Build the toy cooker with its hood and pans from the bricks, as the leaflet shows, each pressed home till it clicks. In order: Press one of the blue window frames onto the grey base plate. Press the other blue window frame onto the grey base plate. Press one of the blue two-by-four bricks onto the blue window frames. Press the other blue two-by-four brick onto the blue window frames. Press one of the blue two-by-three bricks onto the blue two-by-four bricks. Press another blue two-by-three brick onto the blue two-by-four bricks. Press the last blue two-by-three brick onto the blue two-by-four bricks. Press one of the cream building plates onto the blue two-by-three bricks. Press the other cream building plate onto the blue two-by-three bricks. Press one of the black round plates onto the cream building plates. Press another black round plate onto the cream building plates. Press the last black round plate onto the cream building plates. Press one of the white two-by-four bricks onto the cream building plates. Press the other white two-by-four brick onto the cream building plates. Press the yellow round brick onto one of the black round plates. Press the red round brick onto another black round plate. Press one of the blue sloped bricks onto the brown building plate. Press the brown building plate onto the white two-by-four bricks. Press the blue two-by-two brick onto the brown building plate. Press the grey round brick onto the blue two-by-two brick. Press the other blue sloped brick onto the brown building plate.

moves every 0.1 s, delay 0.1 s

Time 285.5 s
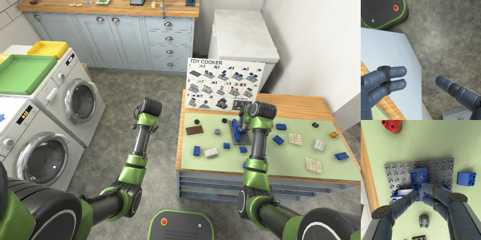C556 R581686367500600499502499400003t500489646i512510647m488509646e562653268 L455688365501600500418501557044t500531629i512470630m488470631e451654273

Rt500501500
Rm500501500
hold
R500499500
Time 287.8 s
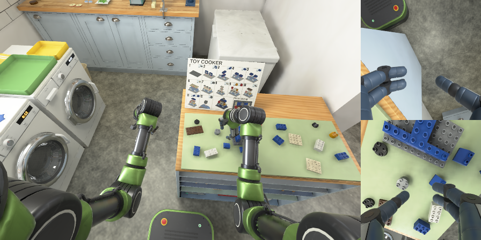C556 R557682355501600500554500416040t500471646i512528647m488528646e558655259 L455688365501600500418501557044t500531629i512470630m488470631e451654273

R464504481500476500500
R465504480499477500500
R467504480499477501500
R467504482499477501500
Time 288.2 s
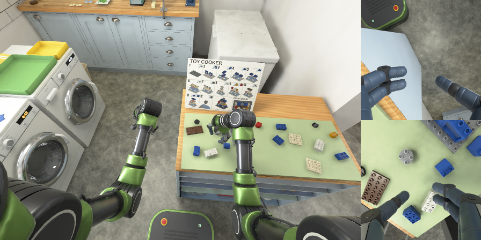C556 R543684349501600500577499436040t500471646i512528647m488528646e556656255 L455688365501600500418501557044t500531629i512470630m488470631e451654273

R466506482500477501500
R464508482500476501500
R464512481500476501500
R465515482500477500500
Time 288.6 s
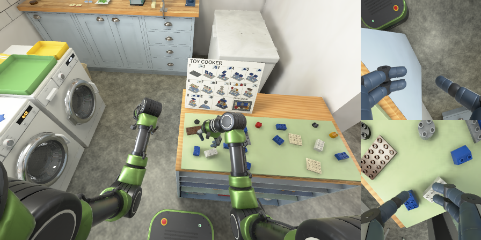C556 R533686344501600500590499456040t500471646i512528647m488528646e555656254 L455688365501600500418501557044t500531629i512470630m488470631e451654273

R470518485500481500500
R477518489500486500500
R486513493500491501500
hold
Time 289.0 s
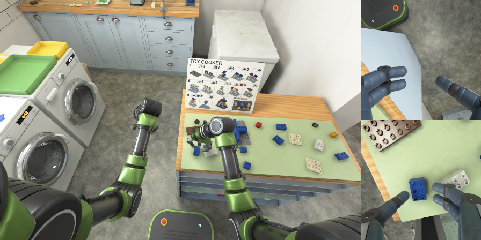C556 R523691339501600500598499479040t500471646i512528647m488528646e554657252 L455688365501600500418501557044t500531629i512470630m488470631e451654273

hold
hold
hold
hold
hold
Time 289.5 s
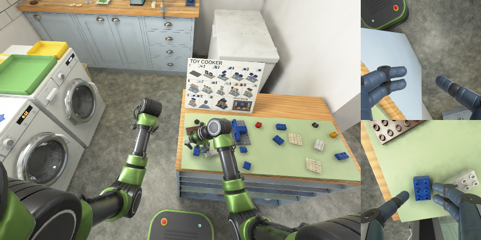C556 R521693338500600500598500483040t500471646i512528647m488528646e554657252 L455688365501600500418501557044t500531629i512470630m488470631e451654273

R500500499
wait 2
R502509498
R503516498499501499500
R503518498
R501513499
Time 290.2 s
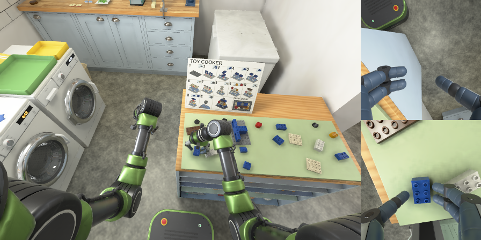C556 R521697338501600499598499482040t500471646i512528647m488528646e554657251 L455688365501600500418501557044t500531629i512470630m488470631e451654273

R500508499
R499504499
hold
hold
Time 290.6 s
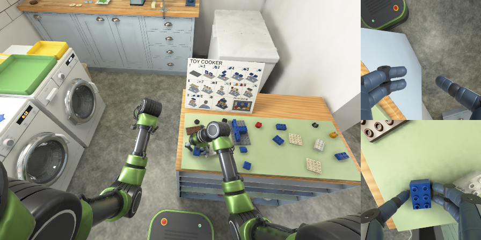C556 R521699338501600499598499482040t500471646i512528647m488528646e554657251 L455688365501600500418501557044t500531629i512470630m488470631e451654273

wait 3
Rt500505500i500494500m500495500
hold
Rt500505500i500494500m500495500
Rt500505500i500494500m500495500
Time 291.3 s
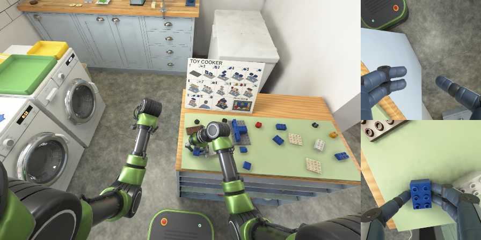C556 R521699338501600499598499482032t500475646i512523647m488524646e554657251 L455688365501600500418501557044t500531629i512470630m488470631e451654273

Rt500505500i500494500m500495500
Rt500505500i500494500m500495500
R500501499t500506500i500493500m500495500
Rt500506500i500493500m500494500
